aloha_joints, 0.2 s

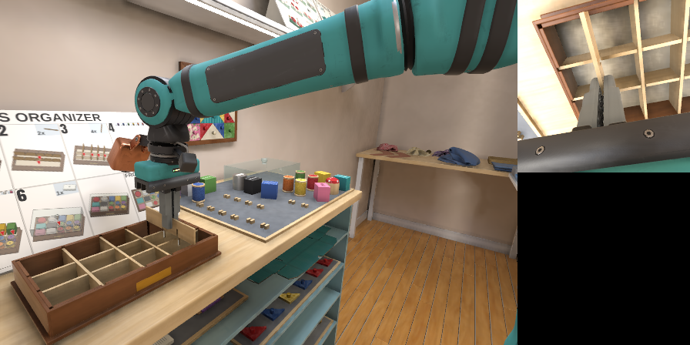R joints 7 1 103 0 75 14, 663 -76 916, 1 -1 -100, 37 93 0, 3. Camera 365 355 1136, 27 -94 -22, -96 -28 4
[0.123, 0.022, 1.797, -0.004, 1.304, 0.253, 0.03]

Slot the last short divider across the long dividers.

[0.123, 0.023, 1.801, -0.004, 1.300, 0.253, 0.00]
